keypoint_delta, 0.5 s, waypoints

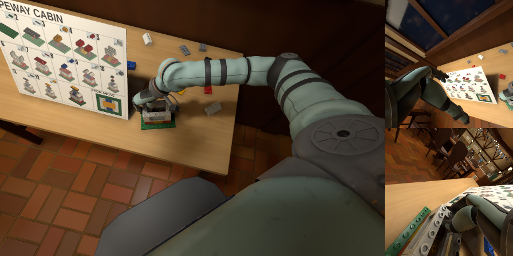R -115 529 304, -4 100 0, -100 -4 -7, 0, tips 13 33 103, 18 42 104, 4 43 105. L -189 101 252, 0 100 0, 49 0 -87, 81, tips 13 10 103, 18 -89 104, 3 -90 105. Base. Head -30 55. Camera 1280, 9 90 42, 99 -10 0

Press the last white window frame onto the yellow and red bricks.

R500499500504499501495499500t500496500i500504500m500503500 L500500501501500499501500499 B500499500 E501500
